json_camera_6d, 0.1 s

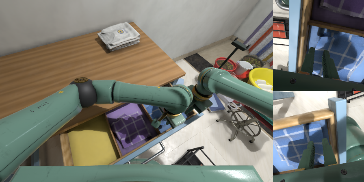R 237 90 537, -11 62 78, 49 72 -49, 18. L 140 134 515, 8 54 84, -44 -74 51, 18. Base. Head 0 57. Camera 1275, 0 -54 -84
{"right": {"position": [0.237, 0.090, 0.537], "rotation": [0.863, -0.329, 0.383, 0.493, 0.716, -0.494], "gripper": 0.018}, "left": {"position": [0.140, 0.134, 0.515], "rotation": [-0.894, 0.411, -0.181, -0.442, -0.738, 0.509], "gripper": 0.018}, "base": [0.000, 0.000, 0.000], "head": [-0.002, 0.996]}

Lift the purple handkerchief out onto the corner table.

{"right": {"position": [0.237, 0.073, 0.527], "rotation": [0.835, -0.359, 0.417, 0.537, 0.697, -0.475], "gripper": 0.018}, "left": {"position": [0.131, 0.122, 0.501], "rotation": [-0.928, 0.346, -0.138, -0.365, -0.773, 0.519], "gripper": 0.018}, "base": [0.000, 0.000, -0.001], "head": [-0.002, 0.997]}
